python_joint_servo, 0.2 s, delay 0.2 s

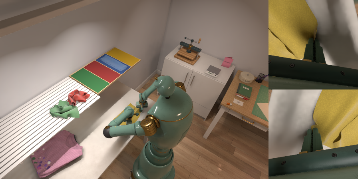R joints 65 39 -92 121 86 -100 -19, 341 -128 801, 1 2 -100, 70 71 2, 2. L joints 69 31 -97 118 87 -100 -13, 340 90 801, 2 -1 -100, -71 71 -2, 3. Torso joints 318. Base. Camera -220 960 2302, 37 -61 -70, -81 -58 8
right.servo_j([1.133, 0.674, -1.612, 2.116, 1.502, -1.747, -0.339])
right.gripper.move(0.002)
left.servo_j([1.199, 0.536, -1.686, 2.061, 1.526, -1.747, -0.234])
left.gripper.move(0.003)
torso.move(0.318)
base.move(0.000, 0.000, 0.000)

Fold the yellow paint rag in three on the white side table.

right.servo_j([1.139, 0.675, -1.612, 2.121, 1.512, -1.754, -0.334])
left.servo_j([1.205, 0.536, -1.685, 2.064, 1.535, -1.752, -0.231])
left.gripper.move(0.002)
